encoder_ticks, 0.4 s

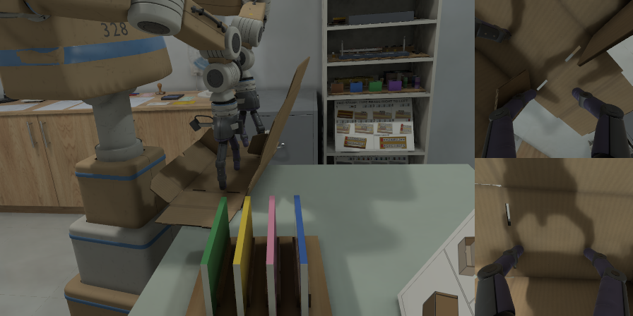R joints 83 -9 -114 77 -66 -2 82, 337 -27 818, 0 0 -100, -8 100 0, 100, tips 0 -58 147, 0 58 147. L joints 83 24 -110 110 -64 -20 132, 335 156 836, 11 -10 -99, -75 65 -15, 58, tips 0 38 146, 0 -37 146. Torso joints 541. Base. Camera 683 -842 1169, -35 88 -33, 94 34 -7
2995,1945,750,2918,1299,2024,2985,100,0,-58,147,0,58,147,2994,2320,800,3298,1320,1824,3546,58,0,38,146,0,-37,146,541,0,0,2048

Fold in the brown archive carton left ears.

2981,1936,738,2902,1305,2018,2981,107,0,-60,147,0,64,147,2972,2301,816,3262,1355,1785,3515,59,0,38,146,0,-38,147,540,0,0,2048
